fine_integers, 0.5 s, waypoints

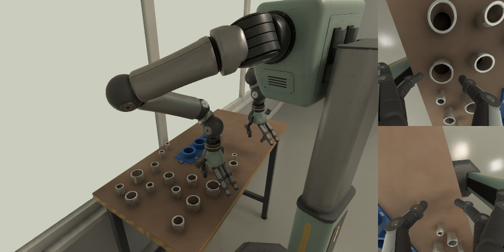R 282 -149 87, -2 0 -100, -100 1 2, 54, tips 0 -37 145, 23 103 129, 0 35 147, -23 103 129. L 213 230 67, -2 1 -100, 100 0 -2, 71, tips 0 45 145, 23 -101 131, 0 -44 146, -23 -98 133. Base. Camera -272 716 645, 71 -55 -44, -63 -77 -5
28250,-14930,8667,21948,-22218,-240,5417,0,-3679,14507,2303,10272,12885,0,3508,14687,-2303,10273,12885,21303,22997,6744,-22032,-22130,63,7149,0,4547,14497,2303,-10057,13103,0,-4372,14635,-2303,-9812,13309,0,0,0

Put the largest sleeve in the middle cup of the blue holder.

28255,-14935,8664,21837,-22396,-231,5384,0,-3623,14514,2303,10328,12816,0,3460,14724,-2303,10329,12815,21351,22835,6504,-22022,-22113,52,7287,0,4578,14495,2303,-10316,12849,0,-4435,14633,-2303,-10313,12828,-18,7,1
